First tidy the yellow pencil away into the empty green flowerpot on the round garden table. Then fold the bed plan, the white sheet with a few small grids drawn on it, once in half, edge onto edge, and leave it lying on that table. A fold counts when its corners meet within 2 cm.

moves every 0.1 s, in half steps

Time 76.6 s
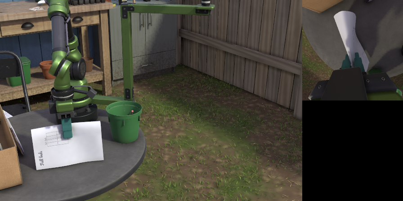C524 R431646513500600500472500596016e420542573

R500488500
hold
hold
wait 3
R503496482492500498496
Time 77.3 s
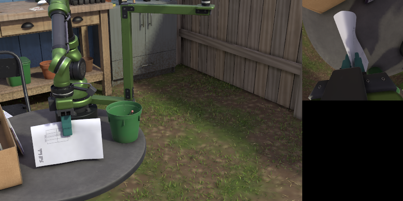C524 R431645513500600500472500596016e421541574

R507494465481500495500
R512490449473500493500
R516488440467500491500
R516488432464500488500
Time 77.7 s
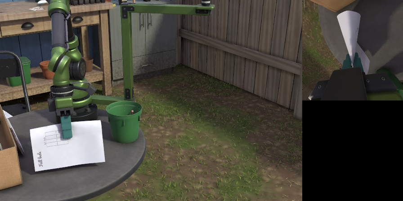C524 R433643502505598482472519594012e421541575

R516488432464500488500
R517488430463500490500
R518490426461500490500
R519492422461500490500
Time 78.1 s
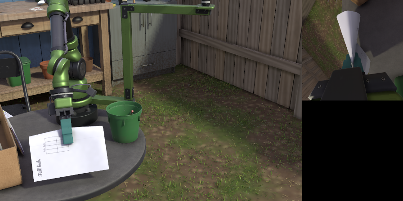C524 R437641489512591459475542587012e420542573

R519496420463500490500
R521498415463500490500
R520502410463500490500
R520508410463500490500
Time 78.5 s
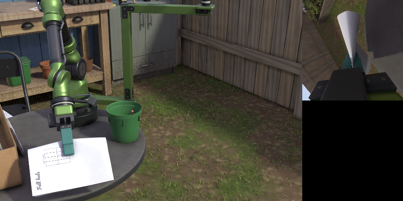C524 R441640471518575437479566572012e416546562

R520520416466500489500
R512546439475500491500e476552421
R501570471486500496500e483550431
R493568519498500499500
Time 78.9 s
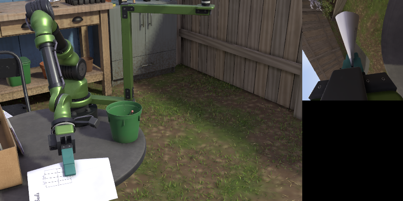C524 R445647456523559423483580557012e411556546

R482552559506500502500
R477538579510500503500
R476530583512500503500
R479526579515500504500
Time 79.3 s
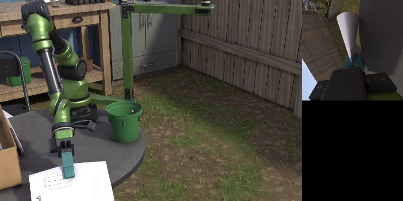C524 R440658471522564426482577561012e407555548

R480524575517500505500
R481518570517500505500
R482516566517500505500
R483516564519500505500
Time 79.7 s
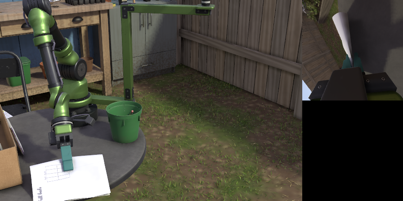C524 R436662485520572433480570569012e408551554

R483514562519500505500
R485512550515500504500
R488508536510500503500
R495504519506500502500
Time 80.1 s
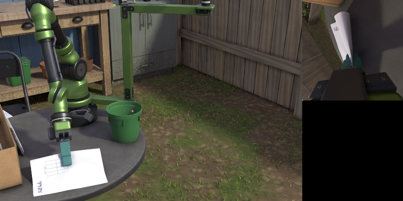C524 R432665497517580443478560577012e408548559

hold
hold
R500500500500500500495
hold
R500500500500500500495
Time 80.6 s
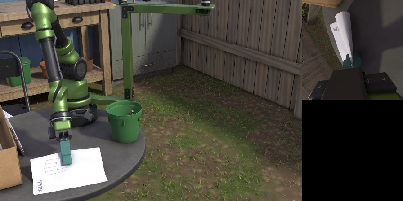C524 R432665498517581444477559578012e409548559

hold
R500500500500500500497
hold
R500500500502500501525
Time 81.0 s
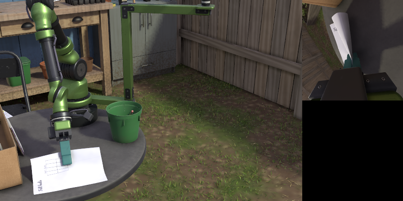C524 R432665498517581444477559578006e409548559

R498496506508500502500
R497490512515500504538
R496490515523500506500
R495492517529500508540
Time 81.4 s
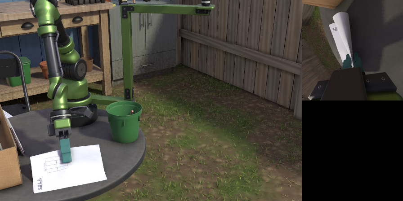C524 R431664500514587453476549584019e412546563

R495494519531500508534
R495494517533500509526
R495494519532500511500
R494494521532500511508
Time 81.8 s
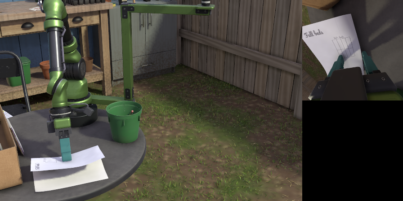C524 R430662504507596474473527593059e420544565

R493492527533500509500
R492492531531500508507
R490492528525500507500
R493492525517496505508
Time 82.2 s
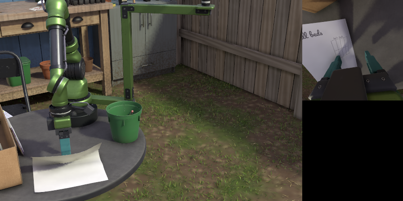C524 R428660510501600496472504596074e421545563

R496494515510480503500
R498498506504458501508
R499502502500430500500
R500502500500408500504
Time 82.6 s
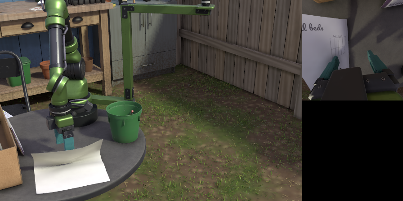C524 R428660512500600500444500583090e420545564

R500500500500398500500
R500500500500394500500
R500500500500394500500
R500500500500398500500
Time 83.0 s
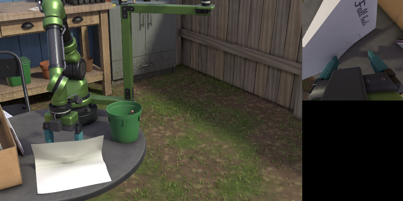C524 R428660512500600500402500519094e417545563

R500500500500416500500
R500500500500438500500
R500500500500466500500
hold
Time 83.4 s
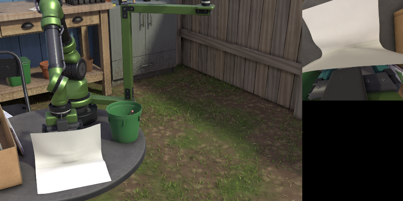C524 R428660512500600500404500472094e416545563

hold
hold
hold
hold
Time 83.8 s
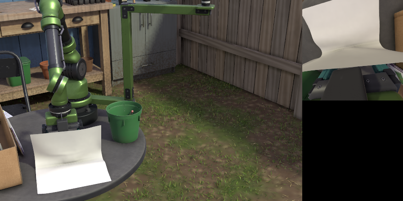C524 R428660512500600500404500472094e416545563

R507516483500498500500
R510532470500494500500
R507542475
R503544488
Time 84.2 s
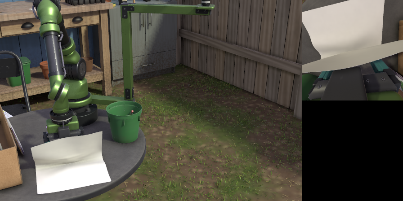C524 R429664508500600501405500469094e415549556

R501538496
R500526500
R499514502
R499506502
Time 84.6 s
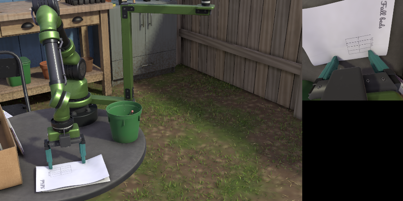C524 R429671507500600500405500469094e415551552

R499494502500500500500
R499478504
R499464504
R499460504
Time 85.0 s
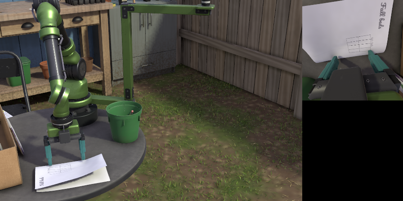C524 R429666508500600500405500469094e415549555

R499470502
R500482500
R500492500
hold
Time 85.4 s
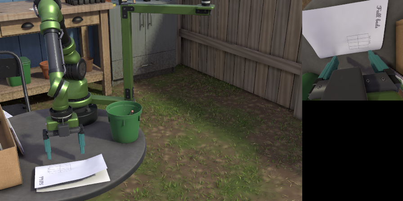C524 R429662508500600500405500469094e415547559

hold
hold
hold
hold
R517500507500502500500
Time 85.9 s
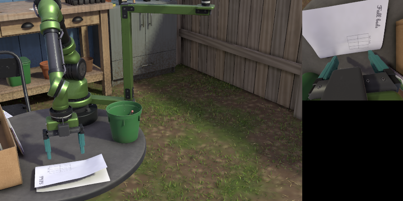C524 R429662508500600500405500469094e415547559

R532502513500504500500
R535508516500504500500
R531516515
R519530507e498512477
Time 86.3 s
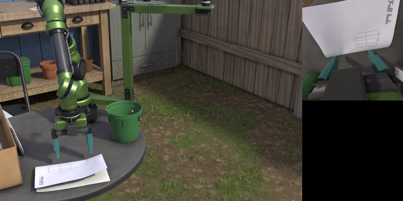C524 R436664511500600500404500471094e418547558

R506540500
R501538498
R501528498
R500514500
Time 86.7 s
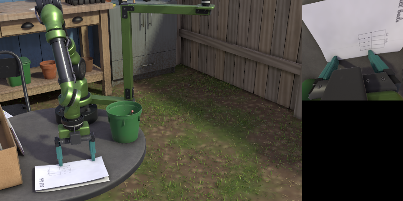C524 R437671511500600500404500471094e418550553

R499506502
R499488502
R501470504
R509464505
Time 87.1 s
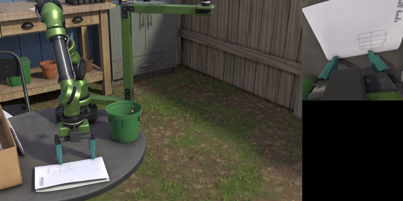C524 R437668511500600500404500472094e417549555

R519472507
R525490507
R524508504
R514522502
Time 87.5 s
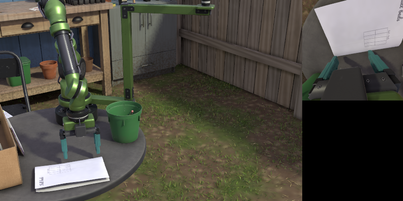C524 R441665512500600500404500471094e419548557

R506530500
R500530500
R500524500
R500514500
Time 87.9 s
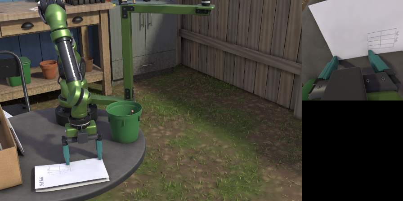C524 R442671512500600500404500471094e420550553

R499506502
R499494502
R499478504
R499464504
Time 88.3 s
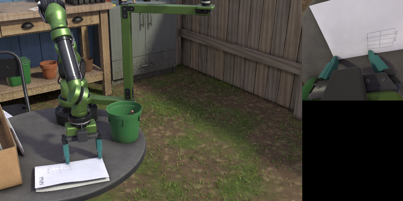C524 R442669513500600500404500471094e420549554

R499460504
R499470502
R500482500
R500492500
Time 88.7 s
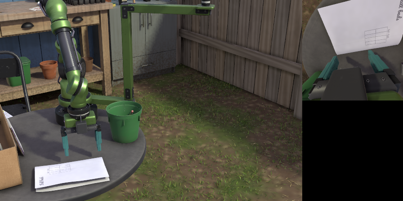C524 R442662513500600500404500471094e420546560

hold
hold
hold
R481500495
R459500489
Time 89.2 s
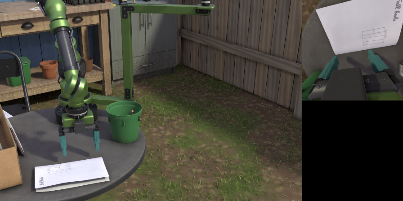C524 R439662512500600500404500471094e419546560

R439502481500498500500
R427504478
R434508482
R454514488
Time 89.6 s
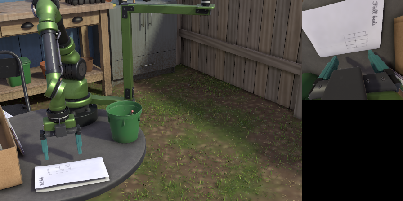C524 R425663508500600500404500471094e414547559

R477528492
R493540494
R501538498
R501526498
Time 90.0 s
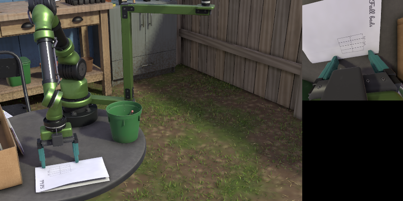C524 R424671507500600500404500470094e412551553

R500514500
R499506502
R499488502
R498470501
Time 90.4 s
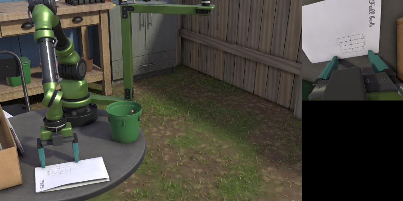C524 R424669507500600500404500471094e412551553

R490464499
R480472497
R477490494
R477508492
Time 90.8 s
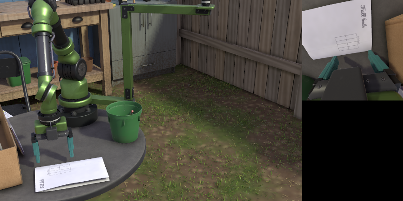C524 R420665506500600500404500471094e411548557

R485522494
R497530497
R501530498
R500526500
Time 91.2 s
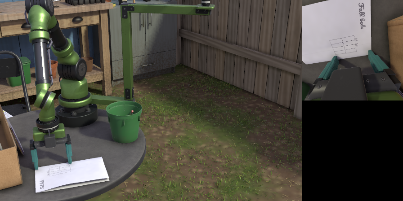C524 R418671506500600500404500471094e410551553

R500514500
hold
hold
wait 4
R501496502
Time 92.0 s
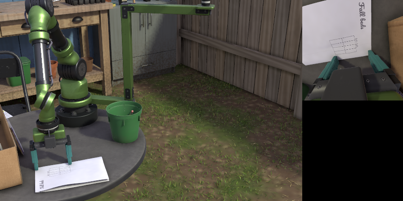C524 R418671506500600500404500470094e410552552

R501482504
R499456504
R500434508
R505420520
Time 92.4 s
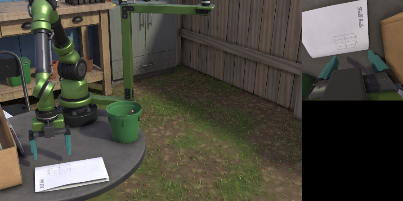C524 R419660507500600500404500471094e411548559

R510412532
R510408538
R510410540
R511420536
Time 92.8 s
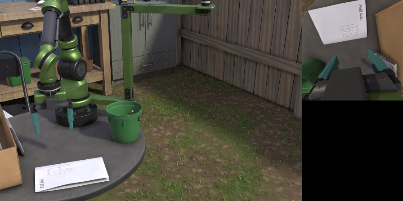C524 R421640515500600499404500471094e418541578

R510432532
R508452523
R505470514
R502486507
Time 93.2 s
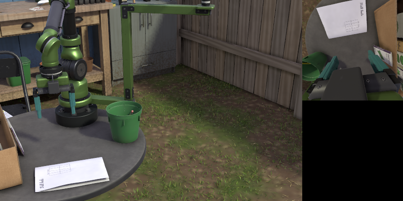C524 R422631520500600500404500471094e423539589

hold
R500500500500498500500
hold
hold
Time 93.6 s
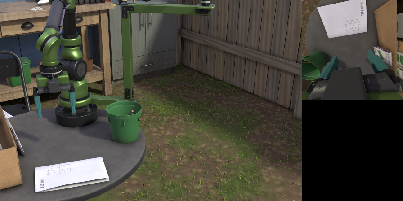C524 R422631520500600500405500470094e424539590

hold
hold
hold
hold
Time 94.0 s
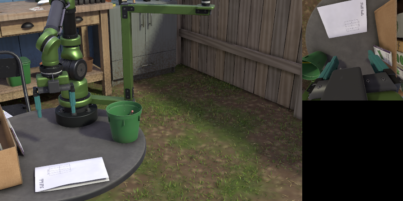C524 R422631520500600500405500470094e424539590

hold
hold
hold
hold
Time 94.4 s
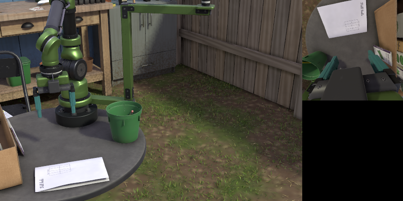C524 R422631520500600500405500470094e424539590

done
